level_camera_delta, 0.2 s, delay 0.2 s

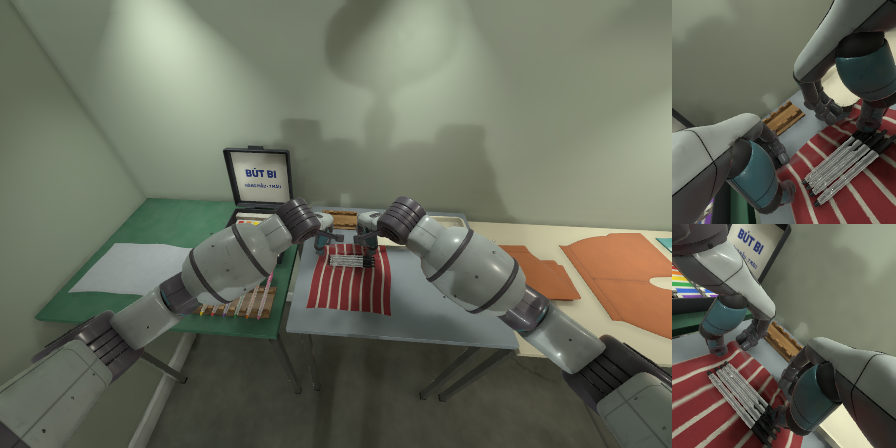R 97 607 503, 0 100 1, -23 -1 97, 29, tips 21 33 154, 30 83 155, 6 83 155. L -41 624 517, 0 100 0, -21 0 -98, 28, tips 22 -36 151, 30 -84 153, 6 -85 153. Base. Camera 643, 0 71 70, 100 0 0

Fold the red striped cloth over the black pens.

R500500500500500500501t500500500i500500500m500500500 L500502500500500500507t499506502i500499502m500501501 B500500500
